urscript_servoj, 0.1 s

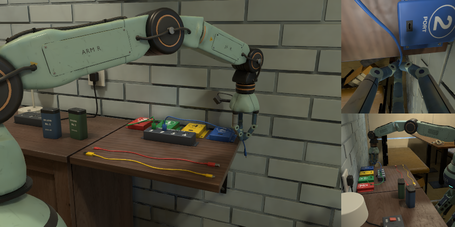R joints 38 63 38 8 68 2, 539 -432 836, 6 -2 -100, 74 -67 5, 0, tips 0 -6 149, 7 6 148, -5 3 147. Torso joints 229. Base. Camera -418 -411 1159, 94 22 -26, 23 -97 1
servoj([0.6629, 1.0936, 0.6694, 0.1361, 1.1927, 0.0404])
rq_move(255)
set_thumb([0.000, -0.006, 0.149])
set_index([0.007, 0.006, 0.148])
set_middle([-0.005, 0.003, 0.147])
set_torso([0.229])
set_base([0.000, 0.000, 0.0000])

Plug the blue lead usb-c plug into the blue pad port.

servoj([0.6894, 1.0385, 0.7920, 0.1456, 1.1311, -0.0843])
set_thumb([0.000, 0.004, 0.144])
set_index([-0.004, -0.002, 0.142])
set_middle([0.004, -0.002, 0.142])
